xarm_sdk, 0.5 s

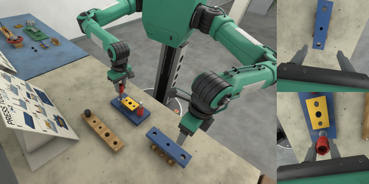R 593 61 107, 0 1 -100, 100 -10 0, 31. L 665 438 178, 1 0 -100, -100 10 -1, 80. Camera 997 453 631, -59 -41 -70, -61 79 6
right.set_servo_cartesian([592.8, 61.1, 107.3, -179.9, -0.4, 84.3])
right.set_gripper_position(240)
left.set_servo_cartesian([665.1, 438.0, 178.5, -179.7, -0.1, -95.7])
left.set_gripper_position(615)

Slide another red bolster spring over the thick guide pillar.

right.set_servo_cartesian([592.2, 60.8, 94.5, -179.9, -0.3, 84.2])
right.set_gripper_position(162)
left.set_servo_cartesian([665.2, 437.9, 178.5, -179.7, -0.1, -95.7])
